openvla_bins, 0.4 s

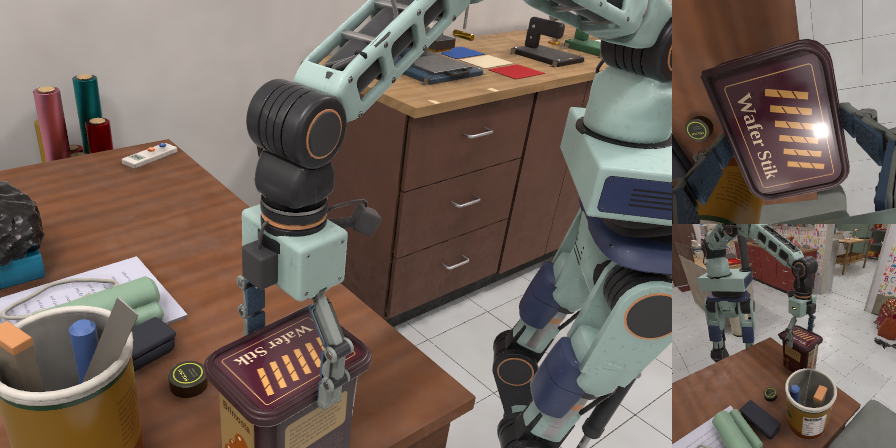R -51 153 692, -6 86 50, 67 41 -62, 120. Camera 1409, 5 -87 -49

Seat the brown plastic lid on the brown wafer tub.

128 133 131 128 130 129 206
